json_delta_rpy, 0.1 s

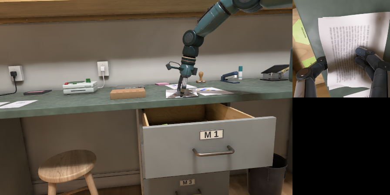R 548 316 203, 12 20 -97, 98 -20 8, 37, tips 0 -21 123, 10 30 123, -10 30 123. Camera -228 532 336, 98 -8 -18, -9 -99 -5

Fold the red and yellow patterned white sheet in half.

{"arm": {"grip": 0.45, "thumb": {"thumb_x": 0.0, "thumb_y": -0.2, "thumb_z": -1.1}}}
